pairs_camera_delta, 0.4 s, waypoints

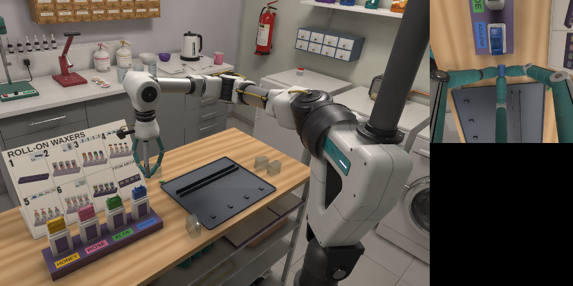R -219 101 1038, -6 87 50, -11 -50 86, 6, tips 0 -11 199, 10 6 199, -5 3 197. Base. Camera 811, 6 -87 -49

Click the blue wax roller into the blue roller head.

position x=-24 y=+24 z=-16 rotation rx=+0.0 ry=-1.2 rz=-0.7 grip=-6 thumb thumb_x=+0 thumb_y=+6 thumb_z=-2 index index_x=-8 index_y=-8 index_z=-4 middle middle_x=+2 middle_y=-1 middle_z=-1 | base forward=+0 left=+0 turn_left=+0.0
